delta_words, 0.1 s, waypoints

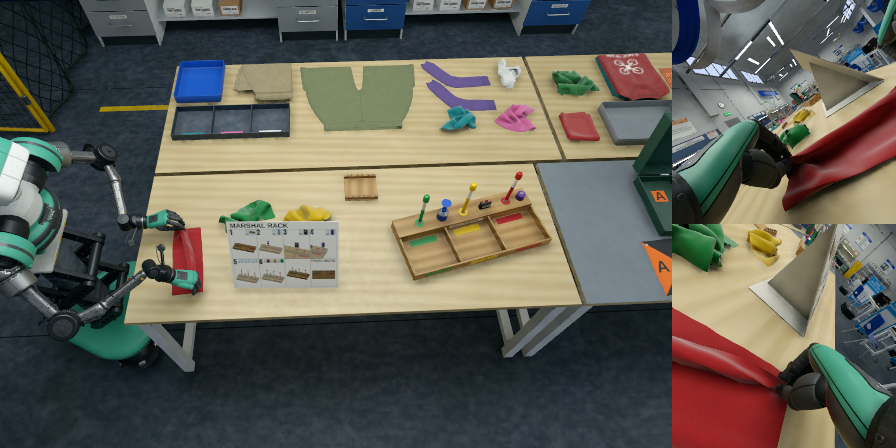R -565 1708 790, 0 100 0, 99 0 10, 0, tips 14 45 123, 21 52 126, 3 46 125, -12 47 122, -28 49 110. L -657 1685 1044, 67 73 10, -72 68 -11, 0, tips 14 -45 122, 19 -57 126, 3 -53 124, -12 -49 122, -28 -50 109. Base. Camera 1725, 0 84 53, 100 0 0

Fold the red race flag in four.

R right 0t506532481i497476488m502491494r500500500l500500500 L left 4 down 9 tipleft 3t506471483i500523490m501508496r500500500l500500500 B500500500
